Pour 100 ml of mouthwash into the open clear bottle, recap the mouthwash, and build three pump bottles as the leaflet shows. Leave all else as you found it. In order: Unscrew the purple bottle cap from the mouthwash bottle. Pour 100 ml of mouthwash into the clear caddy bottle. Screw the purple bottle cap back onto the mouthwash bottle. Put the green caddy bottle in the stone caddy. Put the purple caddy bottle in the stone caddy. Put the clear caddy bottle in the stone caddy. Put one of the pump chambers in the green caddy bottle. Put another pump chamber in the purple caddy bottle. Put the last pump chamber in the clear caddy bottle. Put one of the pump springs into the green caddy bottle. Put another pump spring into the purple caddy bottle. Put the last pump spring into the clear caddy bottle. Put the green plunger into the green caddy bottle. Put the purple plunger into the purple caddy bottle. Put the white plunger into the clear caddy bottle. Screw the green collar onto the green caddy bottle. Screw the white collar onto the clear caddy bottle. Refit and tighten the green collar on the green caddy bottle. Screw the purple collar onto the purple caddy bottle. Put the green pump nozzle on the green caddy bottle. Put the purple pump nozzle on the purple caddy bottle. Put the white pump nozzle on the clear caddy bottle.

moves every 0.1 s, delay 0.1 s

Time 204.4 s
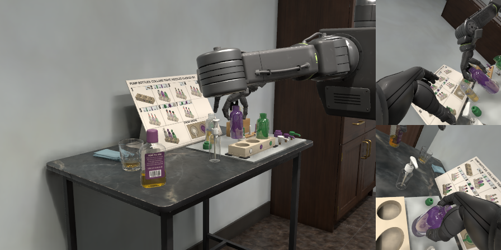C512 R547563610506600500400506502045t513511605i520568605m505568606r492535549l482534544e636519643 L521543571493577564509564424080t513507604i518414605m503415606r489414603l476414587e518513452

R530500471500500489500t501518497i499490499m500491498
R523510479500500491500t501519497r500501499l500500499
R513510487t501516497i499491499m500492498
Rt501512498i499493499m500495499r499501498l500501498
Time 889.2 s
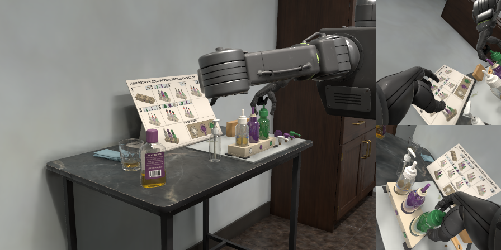C512 R571562615502600499410502543044t513511604i520568606m505567605r492534556l482533550e653495646 L520542570492577564509564424025t506479604i517421605m505463553r491464547l483465542e519513451

R499498499501562502500e435471487
R500498499501561501500e428450474
R501498500502561500500e425441461
R502498501502558499500e432444455
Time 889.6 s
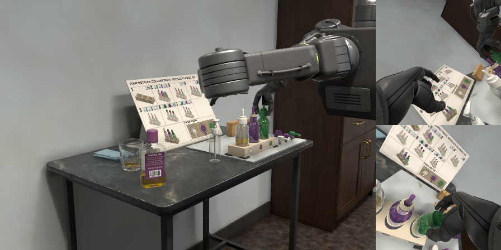C512 R571562615499600498456502590044t513511604i520568606m505567605r492534556l482533550e632483639 L520542570492577564509564424025t506479604i517421605m505463553r491464547l483465542e519513451

R502497501502543499500e452461463
R502498501502525499500
hold
hold
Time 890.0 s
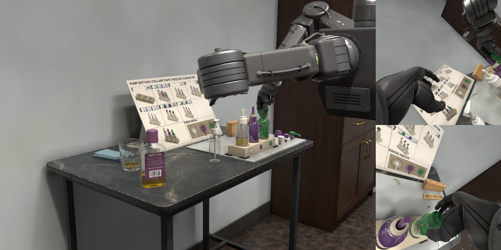C512 R571561615500600500492500600044t513511604i520568606m505567605r492534556l482533550e621474630 L520542570492577564509564424025t506479604i517421605m505463553r491464547l483465542e519513451

hold
hold
hold
Rt500504500i500496499m500496500e499497498
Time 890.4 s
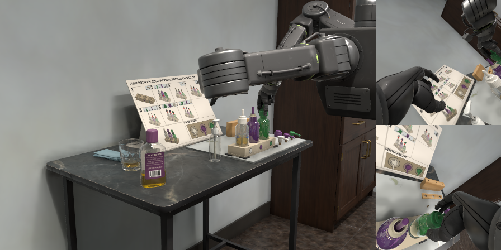C512 R571561615500600500493500600044t513511604i520568606m505567605r492534556l482533550e620473630 L520542570492577564509564424025t506479604i517421605m505463553r491464547l483465542e519513451

Rt500505500i500495499m500495500
R502499500500501500500t500505500i500495500e498495496
Rt500504500i500496500m500495500e498496496
R501500500t500504500i500496500m500496500
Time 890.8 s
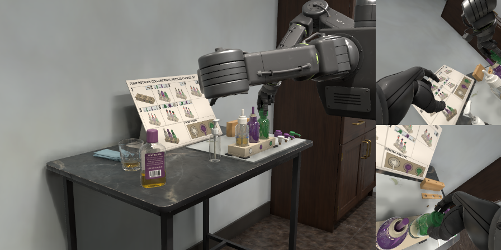C512 R571561615500600500493500600034t513516604i520562605m505562605r492534556l482533550e620472629 L520542570492577564509564424025t506479604i517421605m505463553r491464547l483465542e519513451

R501502500500498500500i500496500m500496500e497494495
R501502500500489500500t500503500e501489494
R501501500500477500500t501519495i499492498m500491497r500500499l500500499
R501500500500460500500t504538483i498482494m499482492r500500497l501500498
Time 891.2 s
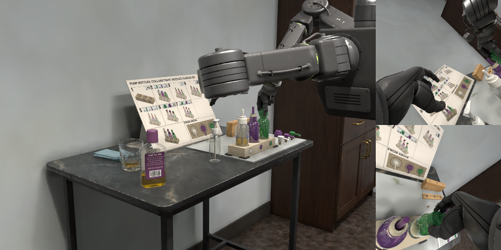C512 R571562615500600500484500599028t513518604i520559605m505559605r492534556l482533550e620469627 L520542570492577564509564424025t506479604i517421605m505463553r491464547l483465542e519513451

R502500500499445500500t507548471i497475489m499476487e549512528
R502499499499436500500t506544474i497477490m499477488l501500498e568533541
R502499499500432500500t505542477i497476491m500476489r500500498l500500498e580551545
R502499500500430501500t503537482i499480493m499480492r500500498e582558537
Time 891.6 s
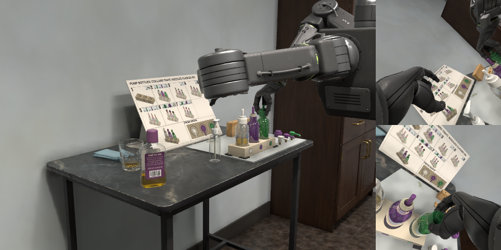C512 R571562615502600499428502569025t514520604i518558605m507558604r492534553l483533547e638476638 L520542570492577564509564424025t506479604i517421605m505463553r491464547l483465542e519513451

R502499501500430502500t502531487i500484495m498484494r500500498l500500498e574555525
R503500502500433502500t500523492i501488497m501488496r500500498e556542513
R502500502500437502500t498515496i500493499m502492498r500500498l501501498
R501500502500441502500t498511498i500495500m501494499r500500498e519516503
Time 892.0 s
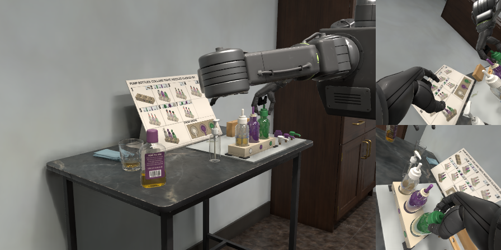C512 R571562615503600501400503501026t514520604i520558605m505558605r492534550l482533545e657490644 L520542570492577564509564424025t506479604i517421605m505463553r491464547l483465542e519513451

R499499502499443502500t498508498i500496499m500495499r500500498l500501498e506523504
R499499501498447502500t498506499i500498500m500496500r500501498
R500498500497462502500t499505499m500497499r500501499
R501496499t500508499i499497500m500496499r499501500l500500501
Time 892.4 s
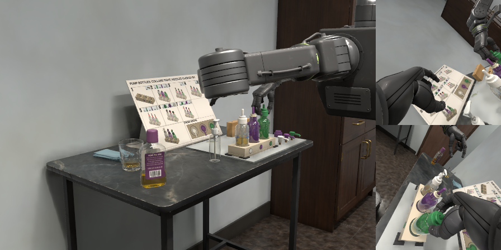C512 R571561615501600501416502446028t512518604i520558605m505559605r492535548l482534543e658496646 L520542570492577564509564424025t506479604i517421605m505463553r491464547l483465542e519513451

R501496499t501515497i499494499m500492498
R501495499t502520495i499492498m499490497l500501500
R501496499500499500500t502518495r500501499
Rt501516496l500501499
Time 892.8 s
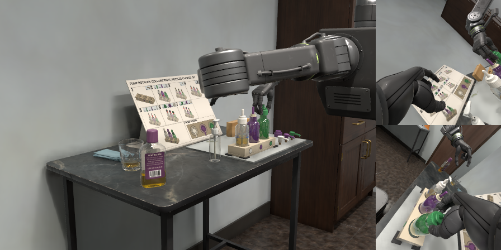C512 R571560615500600500420500440026t512519604i520558605m505559606r491535548l482535544e658497646 L520542570492577564509564424025t506479604i517421605m505463553r491464547l483465542e519513451

Rt501513497i499494498m500492497
Rt501511498i499495499m500493498l500500499
Rt501509498i499496499m500494498
Rt501510498
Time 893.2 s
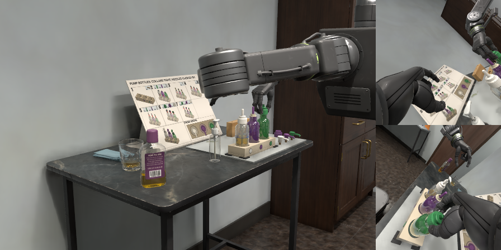C512 R571560615500600500420500440027t512519604i520558605m505559605r491536548l481535543e658497646 L520542570492577564509564424025t506479604i517421605m505463553r491464547l483465542e519513451

hold
Rt501511498m500493498
Rt501512498i499495499
hold
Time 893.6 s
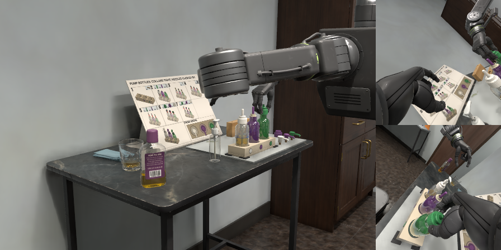C512 R571560615500600500420500440027t512518605i520558605m505559605r491536547l481535543e658497646 L520542570492577564509564424025t506479604i517421605m505463553r491464547l483465542e519513451

hold
Rr500501499
Rt501510498i500496499m500494498
Rt501509498
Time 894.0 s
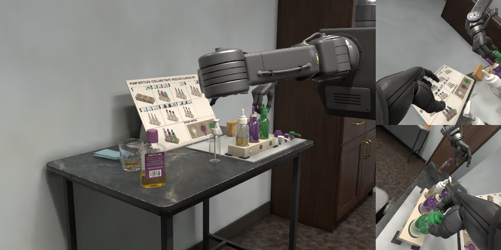C512 R571560615500600500420500440027t512519605i520558605m505559605r491536547l481535543e658497646 L520542570492577564509564424025t506479604i517421605m505463553r491464547l483465542e519513451

Rt501507499i500497500m500495499r500499501l501500501
Rt500507499m500496499r500499502l501499502
Rm500495499
Rt500507499m500496499
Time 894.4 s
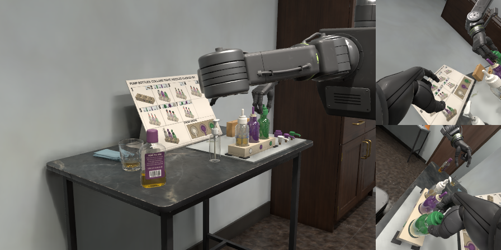C512 R571560615500600500420500440028t513518605i520558606m505559606r492536549l482534544e658497646 L520542570492577564509564424025t506479604i517421605m505463553r491464547l483465542e519513451

Rt500506499i500498499r500499501l500500501
Rt500505499m500497499r500499502l500500501
Rt500504499i500499499r500499502l500500502
Rr500500502l500499502
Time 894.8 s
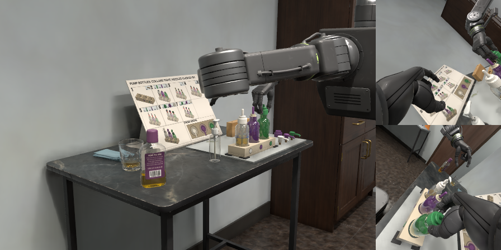C512 R571560615500600500420500440028t513517605i520558605m505559606r492535550l482534545e658497646 L520542570492577564509564424025t506479604i517421605m505463553r491464547l483465542e519513451

Rt500508499i499498500m500496499
Rt501513497i499495499m500494498
Rt501519495i499492498m500491497r500500498l501501499
Rt501520495i499491498m500490497l501501498
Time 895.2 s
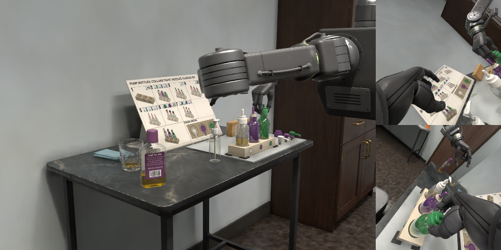C512 R571560615500600500420500440027t513519604i520558605m505559606r492535551l482533547e658497646 L520542570492577564509564424025t506479604i517421605m505463553r491464547l483465542e519513451

Rt501517496i499492498
Rt501515497i499493499m500491497r500500498l500500498
Rt501513497i499494499m500492497
Rt501510498i499496499m500494498r500501498
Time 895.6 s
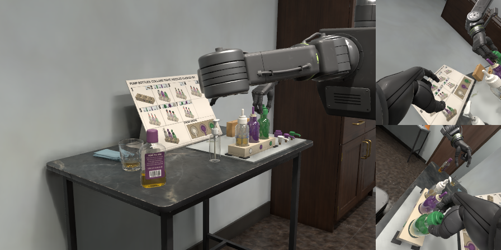C512 R571560615500600500420500440027t513519605i520557606m505558606r492535549l482534544e658497646 L520542570492577564509564424025t506479604i517421605m505463553r491464547l483465542e519513451

Rt501508498i499497499m500495498l500501499
Rt500506499r500501500l500501500
Rt500505499i500498500m500496499r500500501l500500501
Rt500509498i500497499m500495498r500500502
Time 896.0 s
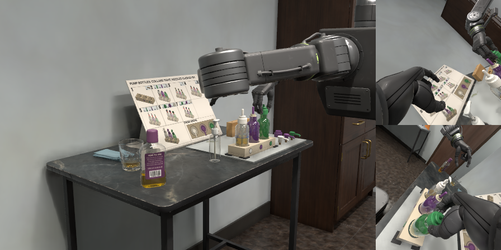C512 R571560615500600500420500440028t513518605i520558605m506558605r492536548l482535544e658497646 L520542570492577564509564424025t506479604i517421605m505463553r491464547l483465542e519513451

Rt501514497i499495499m500493498r500500501
Rt501515497i499494499r500500499l500500499
Rt501517496i499493498m499491497
Rl500501499
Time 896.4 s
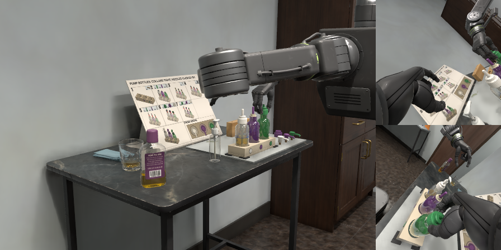C512 R571560615500600500420500440027t513519604i520558605m506558606r492535548l482534544e658497646 L520542570492577564509564424025t506479604i517421605m505463553r491464547l483465542e519513451

Rt501514497i499494498m499492497r499501499
Rt500513497i499495499
Rt500514497l500500499
Rt501515497i499494499
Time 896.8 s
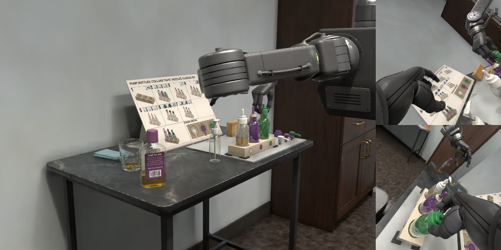C512 R571560615500600500420500440027t513519604i520558605m505558605r491536547l481535543e658497646 L520542570492577564509564424025t506479604i517421605m505463553r491464547l483465542e519513451

hold
hold
Rt500513497i500495499
Rt499510498i500496499m501494498
